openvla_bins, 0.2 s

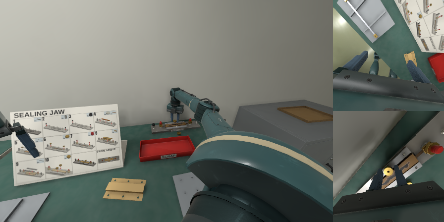R 62 67 810, 1 89 46, 93 16 -33, 32. L -378 127 243, 0 88 47, 63 -36 69, 110. Base. Head -51 28. Camera 1313, 0 -88 -47

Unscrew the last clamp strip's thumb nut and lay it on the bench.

127 128 128 129 207 170 73 128 128 128 128 128 128 255 128 128 128 128 128
